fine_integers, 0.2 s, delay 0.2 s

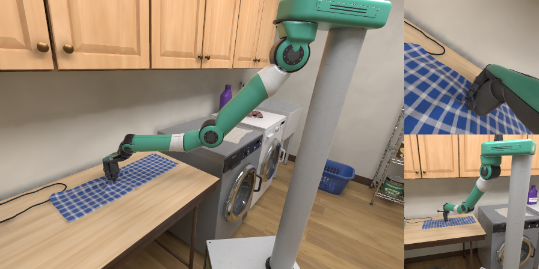R 779 -240 762, 4 -4 -100, 70 -71 6, 8, tips 21 45 152, 30 72 155, 6 73 154. Camera 517 780 1393, -17 -92 -35, -99 15 8
77916,-23981,76151,28524,11790,296,752,2140,4463,15226,2986,7210,15450,571,7300,15396

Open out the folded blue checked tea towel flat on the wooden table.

77904,-23966,76019,28521,11788,301,0,2460,7447,13984,2883,5096,14593,681,6127,14991
